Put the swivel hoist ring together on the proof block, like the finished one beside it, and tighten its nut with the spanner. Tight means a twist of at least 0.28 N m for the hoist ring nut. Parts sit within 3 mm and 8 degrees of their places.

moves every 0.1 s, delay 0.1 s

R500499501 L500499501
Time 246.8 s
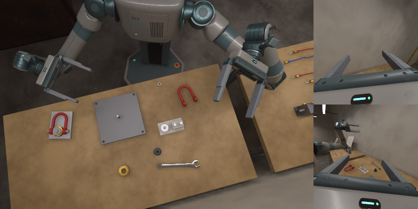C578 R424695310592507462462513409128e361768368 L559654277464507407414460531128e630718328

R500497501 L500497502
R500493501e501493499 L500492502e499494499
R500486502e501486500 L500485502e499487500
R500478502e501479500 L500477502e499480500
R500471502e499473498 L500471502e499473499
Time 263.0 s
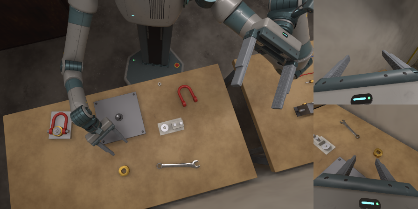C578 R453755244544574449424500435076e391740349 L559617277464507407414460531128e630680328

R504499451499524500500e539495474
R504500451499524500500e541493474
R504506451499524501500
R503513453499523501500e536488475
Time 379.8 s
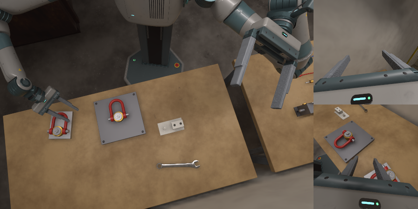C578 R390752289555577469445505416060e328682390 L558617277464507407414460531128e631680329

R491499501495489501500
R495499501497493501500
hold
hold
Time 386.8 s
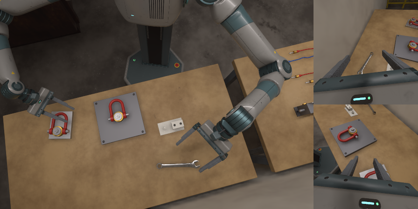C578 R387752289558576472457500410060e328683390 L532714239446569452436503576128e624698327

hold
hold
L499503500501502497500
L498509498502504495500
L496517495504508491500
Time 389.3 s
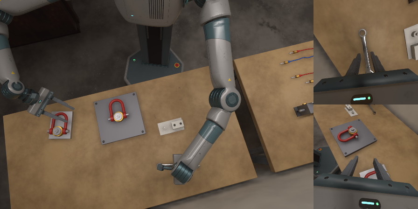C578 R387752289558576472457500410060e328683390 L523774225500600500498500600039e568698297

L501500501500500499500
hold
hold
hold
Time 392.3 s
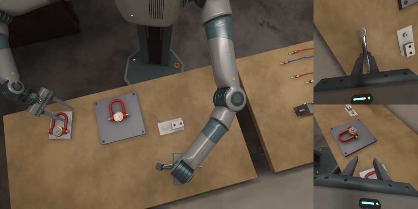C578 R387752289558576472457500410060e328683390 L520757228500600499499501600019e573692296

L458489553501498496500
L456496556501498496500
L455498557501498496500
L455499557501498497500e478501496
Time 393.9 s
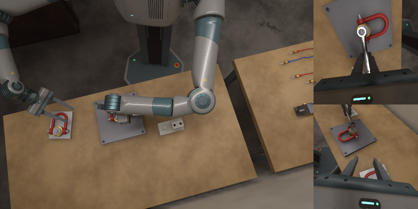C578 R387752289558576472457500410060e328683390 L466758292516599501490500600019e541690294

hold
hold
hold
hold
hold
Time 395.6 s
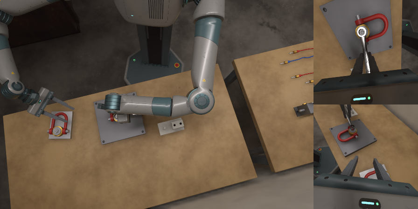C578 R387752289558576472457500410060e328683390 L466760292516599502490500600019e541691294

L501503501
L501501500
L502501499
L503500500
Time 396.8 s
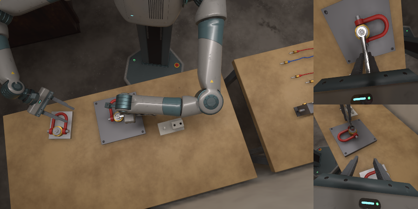C578 R387752289558576472457500410060e328683390 L467765292500600500491500600019e552696295

hold
hold
hold
hold
hold
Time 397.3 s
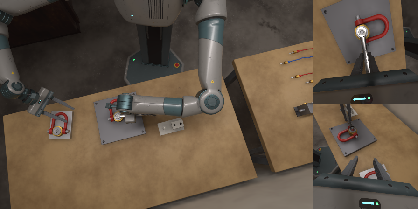C578 R387752289558576472457500410060e328683390 L467766292500600500491500600019e552696295

hold
L502500501
L502502500499501499500
L502502496499506499500
L502501492500512499500
L501499489500516499500
L501499488500517499500
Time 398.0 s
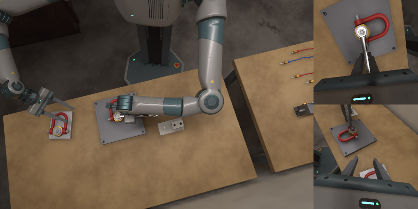C578 R387752289558576472457500410060e328683390 L467766290501600500499500600019e552695295

L500499488499518499500
L500499488499518500500
L499499488499518500500
L498499488499519500500
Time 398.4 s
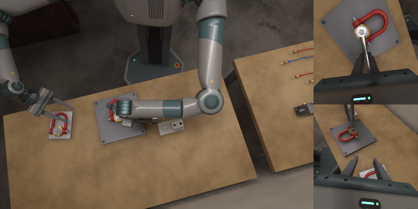C578 R387752289558576472457500410060e328683390 L467766286501600500520500598019e551693294

L497498488499519500500
L497498488499519500500
L496498488500519500500
L495499489500519500500
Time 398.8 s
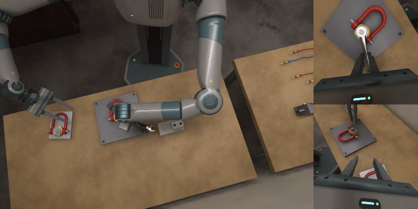C578 R387752289558576472457500410060e328683390 L465766282501600499540500592019e549691294

L496499491500516500500
L497499493500513500500
L498499496
hold
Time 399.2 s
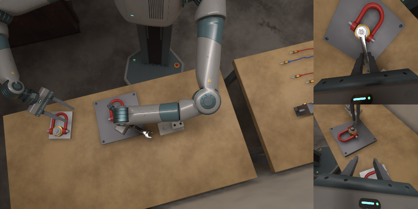C578 R387752290558576472457500410060e328683390 L464766279501600499554500584019e547690293

hold
hold
L503499502500498500500
L504499505500494500500
hold
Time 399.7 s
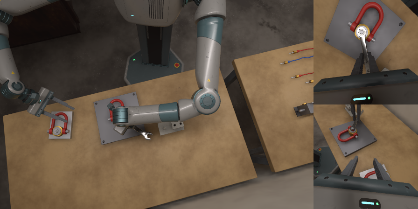C578 R387752289558576472457500410060e328683390 L464766279501600500554500584019e547690293

L503498504
hold
hold
hold
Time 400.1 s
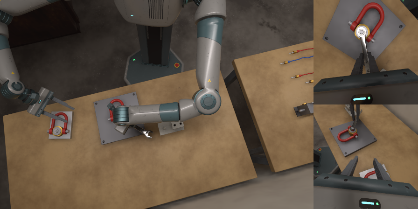C578 R387752289558576472457500410060e328683390 L464766279501600499551500586019e547690293

L501495501
L501491501
L502487501
L502483501
L506474498500499500500
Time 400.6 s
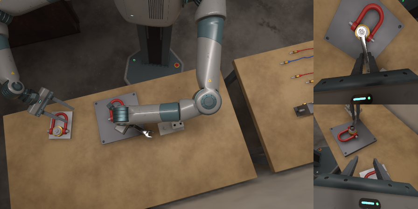C578 R387752289558576472457500410060e328683390 L464764279501600500551500586019e548689293

L511467491500497500500
L525471478500493500500
L538482466500490500500
L548491457500488500500
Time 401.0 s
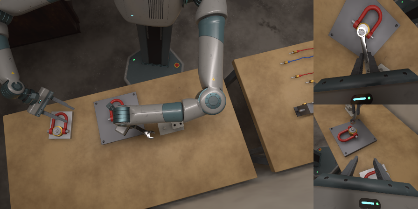C578 R387752289558576472457500410060e328683390 L469755275501600500547500588019e554683292

L552496453500487500500
L553498453499486500500
L552498453499486500500
L552498453499487500500
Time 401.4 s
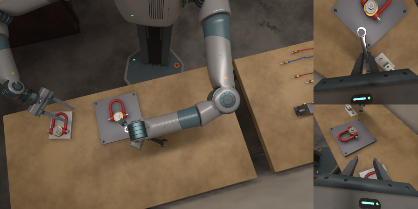C578 R387752289558576472457500410060e328683390 L486754259501600500533500594019e565682293

L552498453499487500500
L553499453499487500500
L553499453499486500500
L553499453499486500500
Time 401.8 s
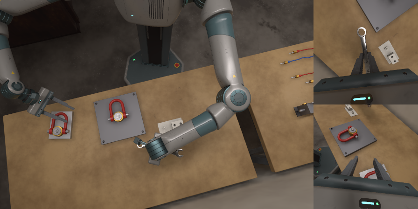C578 R387752289558576472457500410060e328683390 L503754243500600500518500598019e573681294

L551502454499487500500
L544517460499489500500
L535534469499491500500
L522550482
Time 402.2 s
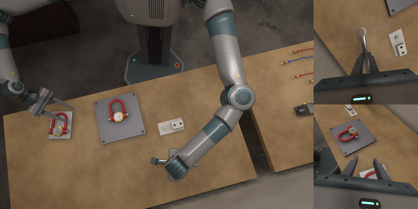C578 R387752289558576472457500410060e328683390 L519757228500600500504500600019e573682294

L511555492
L504550499
L501539501499500499500
L501526502
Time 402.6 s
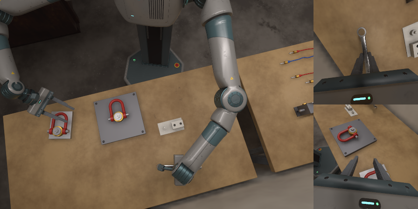C578 R387752289558576472457500410060e328683390 L524776224500600500500500600019e569691295

L500516502
L500509502
hold
hold
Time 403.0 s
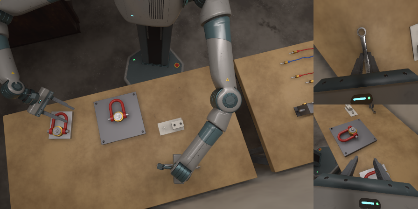C578 R387752289558576472457500410060e328683390 L523781224501600500500500600019e567693296

hold
hold
L501499501500500500521
hold
hold
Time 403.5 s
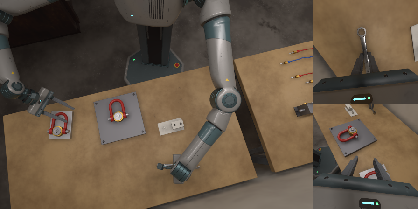C578 R387752289558576472457500410060e328683390 L523781224501600500500500600036e567693296

hold
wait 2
L501492502
L501483502
L502469504498500501500
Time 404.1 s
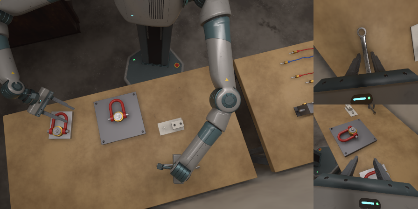C578 R387752289558576472457500410060e328683390 L523780224501600500500500600040e568692295

L502459507495500501540
L504458514491500502540
L505461520487500503540
L505467525483500503521
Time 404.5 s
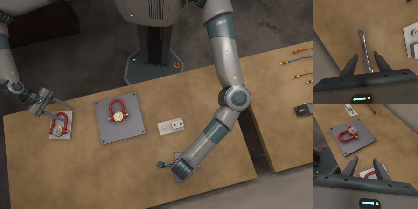C578 R387752289558576472457500410060e328683390 L524766228499599490500510599089e582686297

L505470527482500504500
L504474526482500504500
L503477523484500504500
L502482518488500503500
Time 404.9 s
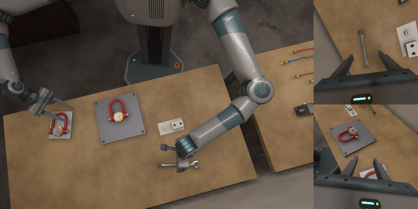C578 R387752290558576472457500410060e328683390 L525757235496596471499529596100e599683304

L502486514492500502500
L501491509495500501500
hold
hold
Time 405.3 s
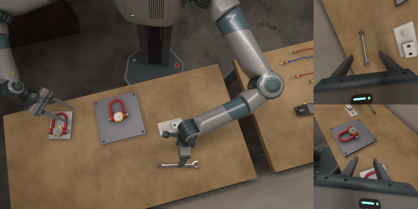C578 R387752289558576472457500410060e328683390 L525753239494592461498539592100e604683306

hold
hold
hold
hold
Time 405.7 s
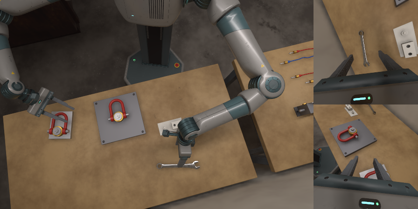C578 R387752289558576472457500410060e328683390 L525753239495592461499539592100e604683306

hold
hold
hold
hold
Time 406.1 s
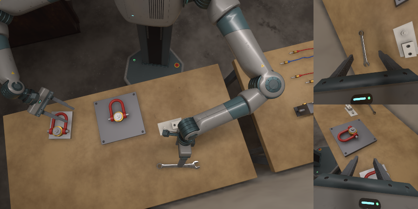C578 R387752289558576472457500410060e328683390 L525753239494592461499539592100e604683306

done
